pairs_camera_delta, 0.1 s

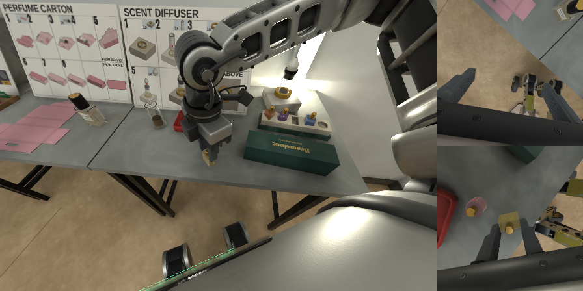R -26 13 365, 0 62 78, 58 64 -51, 33. L -479 -74 176, 0 62 78, 94 -27 21, 110. Base. Head -20 52. Camera 347, 0 -62 -78

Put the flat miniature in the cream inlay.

R: position x=+0 y=+0 z=+0 grip=-5 | base forward=+0 left=+0 turn_left=+0.0 | head pan=+0.1 tilt=+0.0
